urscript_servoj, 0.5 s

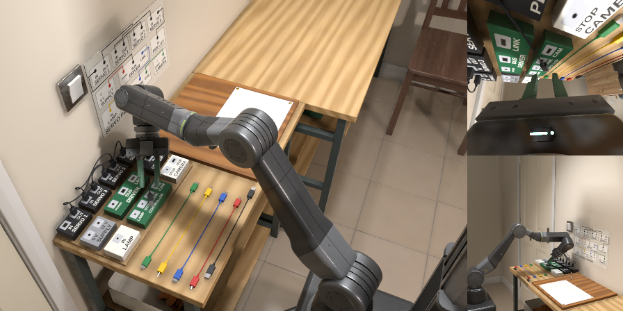R joints 11 51 41 37 114 58, 628 -41 80, -31 62 -72, -89 -46 -1, 29. Torso joints 251. Base. Camera 99 615 1045, 27 -63 -72, -91 -40 1
servoj([0.1943, 0.8853, 0.7153, 0.6377, 1.9831, 1.0203])
rq_move(188)
set_torso([0.251])
set_base([0.000, 0.000, 0.0000])

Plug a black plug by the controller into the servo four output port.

servoj([0.1998, 0.9093, 0.7692, 0.6934, 1.9560, 1.0257])
set_base([0.000, 0.000, -0.0001])
